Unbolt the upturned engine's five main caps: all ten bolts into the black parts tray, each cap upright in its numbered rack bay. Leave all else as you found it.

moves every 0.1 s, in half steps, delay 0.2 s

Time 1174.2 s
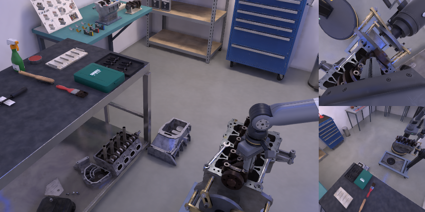C536 R582711442500600500431500428006e659620432

R496514497500390500500
R496514497500388500500
R497514496500388500500
R497514496500390500500
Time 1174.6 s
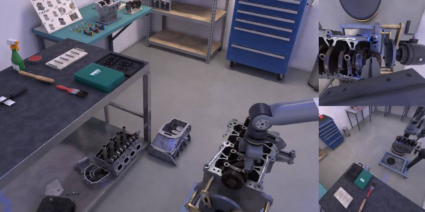C536 R582711442500600500506500400006e659620432

R499514496500388500500
R499514494498388500500
R501514494498388500500
R501514494500386500500
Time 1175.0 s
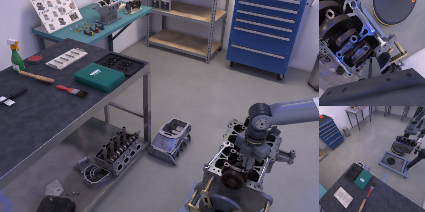C536 R582711443500600500576500435005e659620432

R501514494500388500500
R501514494500390498500
R503514494498388498500
R503514494498386500500
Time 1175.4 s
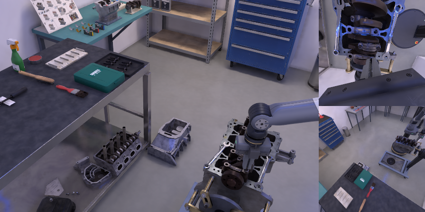C536 R581711442500600501598500522005e659621432

R503514496498388500500
R504514497500388498500
R504514499500394498500
R504514499498436498500
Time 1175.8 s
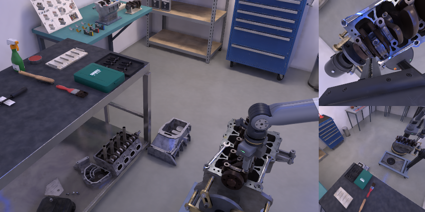C536 R581711442500600501558500581005e659620432

R504514499498476500500
hold
hold
R504502501
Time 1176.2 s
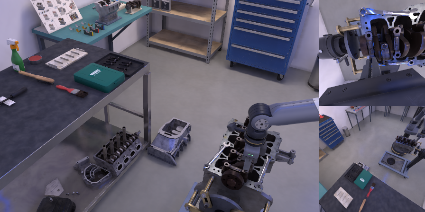C536 R581711442499600500533500594005e659620432

R504492501500502498500
R504488501500514498500
R502490500500534500500
R502498500500566500500
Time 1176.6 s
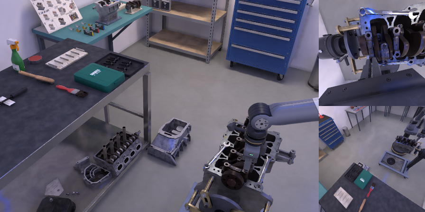C536 R581709442500600500537500593006e660620432

R502500502500592500500
R502500502500606502500
R502498500500610502500
R502498500500608500500
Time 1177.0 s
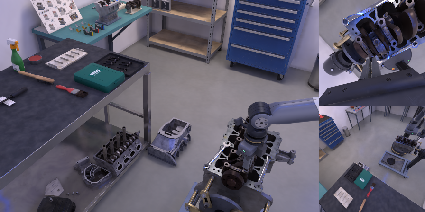C536 R581709442500600500590500544006e660620432

R502498500500608500500
R504500501500610500500
R504498501500610500500
R502498500500610500500
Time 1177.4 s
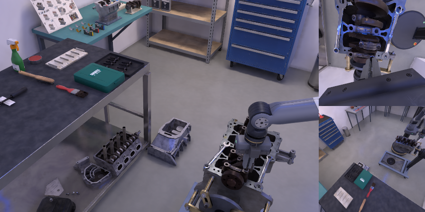C536 R581709442500600500594500466006e660620432

R500498500500610500500
R502500500500608500500
R502500500500612500500
R502500500500610502500
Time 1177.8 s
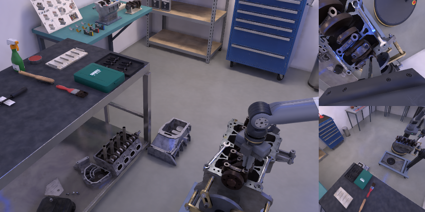C536 R581709442500600500548500412006e659620432

R502500500500608502500
R504498501500610500500
R502498500500610500500
R502500500500610500500
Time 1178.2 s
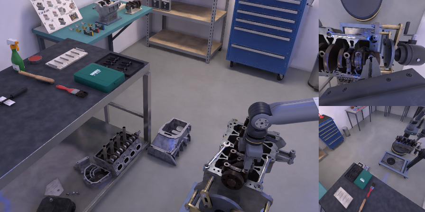C536 R581709442500600500458500409006e660620432

R502500500500608500500
R504498501500608502500
R504498501500608502500
R504498501500610500500
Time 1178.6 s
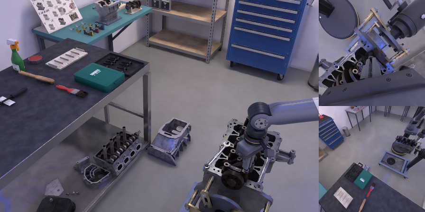C536 R581710442500600500409500459006e660620431

R502498502500612500500
R502498502500608500500
R502498500500610502500
R502500500500608502500
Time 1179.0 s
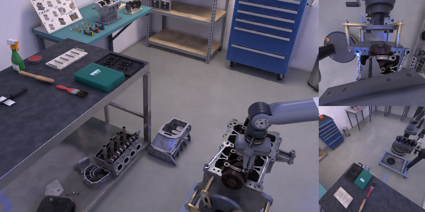C536 R581709442500600500408500539006e659620432

R502498500500610500500
R502498500500612500500
R502500500500604500500
R502504500500564500500
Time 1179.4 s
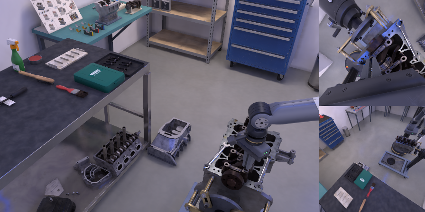C536 R581709442500600500465500594006e660620432

R502508502500522500500
R504514501
R504516501
R504516501
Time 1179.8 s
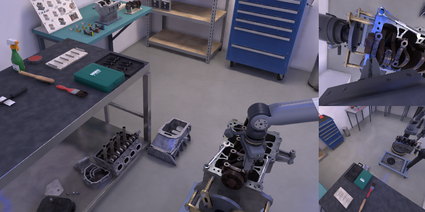C536 R581711442500600500493500600006e659621432

hold
hold
R504516501500484498500
R504516501500464498500
R504516501498432500500
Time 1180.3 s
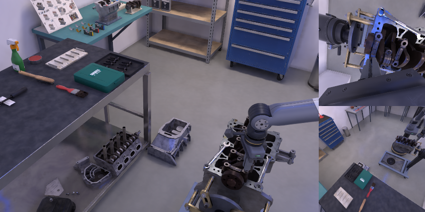C536 R581711442499600500492499600006e659621432

R504516501498404500500
R502516500500392498500
R502516500500388498500
R502516502500388498500
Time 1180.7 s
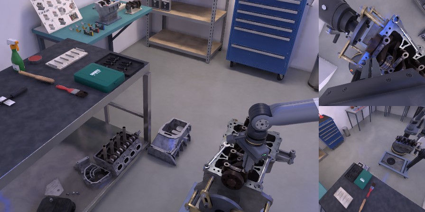C536 R581711442499600500441499581006e659620431

R500514502500388498500
R500514502498388498500
R500514502498388500500
R498514502500388500500
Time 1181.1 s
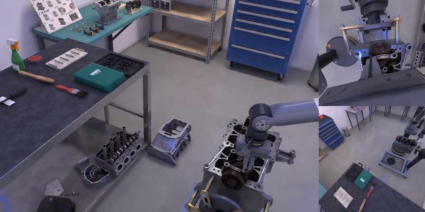C536 R582711442500600500400500502005e659621432

R498514502500388500500
R496514501500390500500
R496514499500388500500
R496514499500386500500
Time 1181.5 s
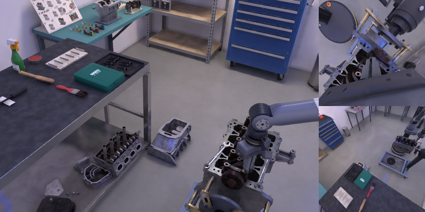C536 R582710442500600500430500429005e659620432

R496514499500388500500
R496514499500388500500
R496514497500388500500
R496514497500388500500
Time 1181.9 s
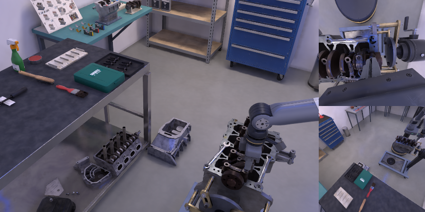C536 R582710442500600500505500400005e659620432

R497514496498388500500
R497514496498388500500
R499514494500388500500
R499514494500388500500
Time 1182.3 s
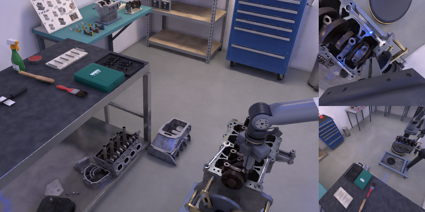C536 R582710443500600500570500428005e659621432

R499514494498388500500
R501514494498388500500
R501514494498388500500
R503514494498388500500
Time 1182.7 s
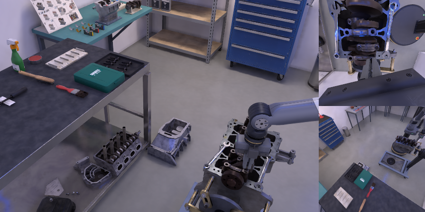C536 R581710443500600501600500502006e659620432

R503514496498388500500
R503514496500388500500
R504514497500396500500
R504514497498434498500
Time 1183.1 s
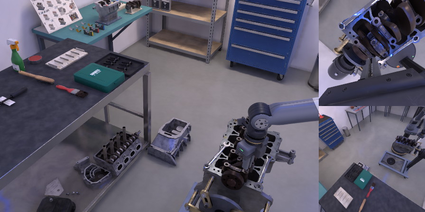C536 R581710442500600500567500575006e659620432

R504514499498476498500
hold
hold
R504502499
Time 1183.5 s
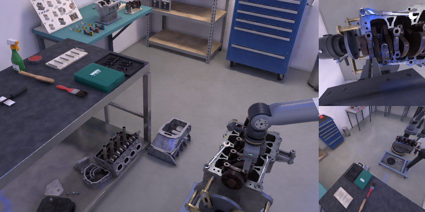C536 R581710442500600500533500594006e659620432

R504490499
R504488499500514500500
R502492500500534500500
R502498500500566500500
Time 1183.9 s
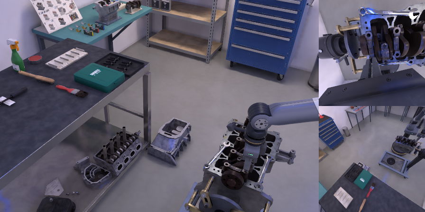C536 R581709442500600500534500594006e660620431

R502500502500594500500
R502498500500606502500
R502500500500610502500
R502500500500610500500
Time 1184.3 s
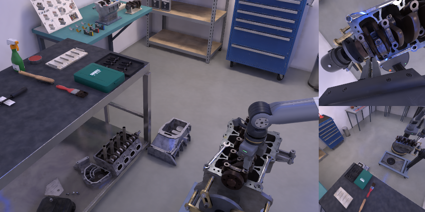C536 R581709442500600500579500562006e660620432

R502500500500610500500
R502498500500608500500
R502498500500608500500
R502500500500610500500
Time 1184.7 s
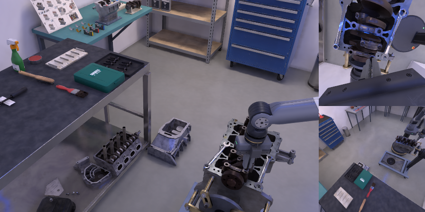C536 R581709442500600500599500485006e660620431

R504500501500610500500
R504498501500610500500
R502498502500610500500
R502498502500610500500
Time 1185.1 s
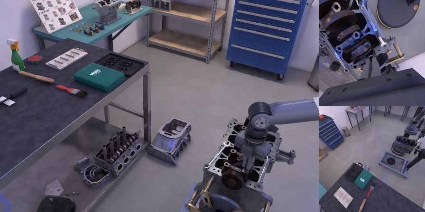C536 R581709442500600500557500418006e660620431

R504498503500610502500
R504498501500610502500
R502498500500610500500
R502500500500610500500
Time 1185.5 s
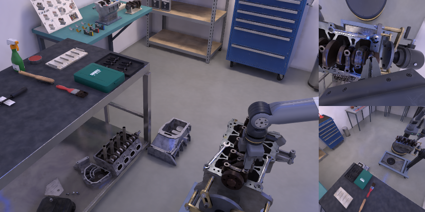C536 R581709442500600500478500402006e660620431

R502500500500610500500
R502498500500610500500
R502498500500610502500
R502498500500610502500
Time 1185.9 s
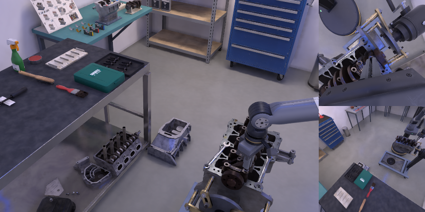C536 R581709442501600500409501458006e660620431

R504498501500608500500
R502498500500612500500
R502498500500610500500
R502500500500610500500
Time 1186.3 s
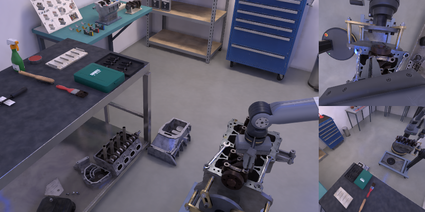C536 R581709442500600500408500538006e660620431

R502500502500610500500
R502500500500610502500
R502500500500602502500
R504504501500564500500
